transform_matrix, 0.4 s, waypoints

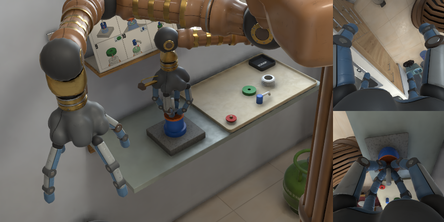R 446 434 126, 0 0 -100, 87 -48 0, 25, tips 0 -22 177, 22 0 177, -1 22 177, -22 -1 177. L -64 728 400, 0 0 -100, 57 -82 0, 195, tips 0 110 179, 110 0 179, 0 -110 179, -110 0 179. Camera -844 660 1107, 79 -12 -60, -21 -97 -8
right matrix: 0.485 0.875 0.000 0.446 0.875 -0.485 -0.003 0.434 -0.003 0.001 -1.000 0.126; gripper: 0.025; thumb: 0.000 -0.022 0.177; index: 0.022 0.000 0.177; middle: -0.001 0.022 0.177; ring: -0.022 -0.001 0.177
left matrix: 0.822 0.570 -0.004 -0.064 0.570 -0.822 0.003 0.728 -0.001 -0.004 -1.000 0.400; gripper: 0.195; thumb: 0.000 0.110 0.179; index: 0.110 0.000 0.179; middle: 0.000 -0.110 0.179; ring: -0.110 0.000 0.179

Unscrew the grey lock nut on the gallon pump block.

right matrix: -0.281 0.960 -0.005 0.446 0.960 0.281 -0.001 0.435 0.000 -0.005 -1.000 0.128; gripper: 0.009; thumb: 0.000 -0.010 0.169; index: 0.001 -0.001 0.165; middle: 0.001 0.001 0.165; ring: 0.000 0.001 0.164
left matrix: 0.822 0.570 -0.003 -0.064 0.570 -0.822 0.002 0.729 -0.001 -0.004 -1.000 0.400
